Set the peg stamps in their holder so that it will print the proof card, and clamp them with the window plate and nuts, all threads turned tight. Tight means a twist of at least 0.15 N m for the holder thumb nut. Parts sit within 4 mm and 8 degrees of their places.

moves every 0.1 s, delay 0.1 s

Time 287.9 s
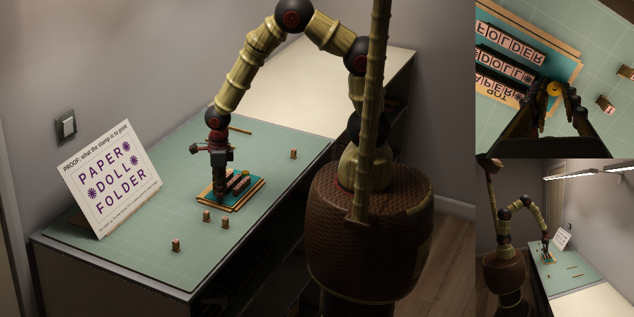C530 R487810734500600499501499400023e543653722

hold
hold
R502499500
hold
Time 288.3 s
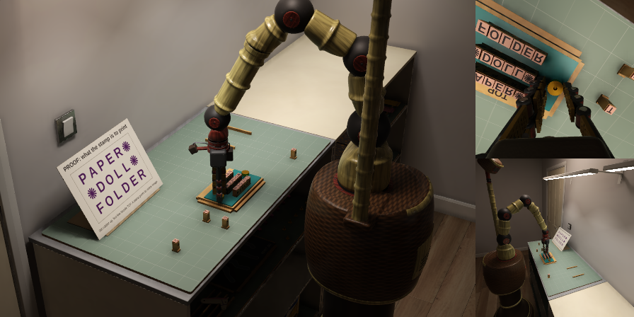C530 R486809734500600500501500400029e543653722

R502499500500498500500
R502498500500487501500
R502498500499474501500
R502498500499458500500
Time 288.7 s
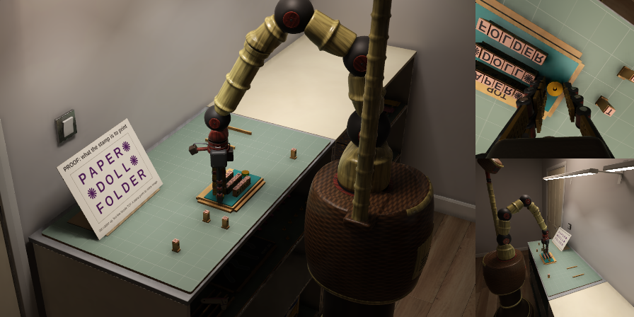C530 R486810734500600500507500400029e543653721

R502498501500446500500
R501499501500439500500
R501498500500437500500
R501498500499437500500
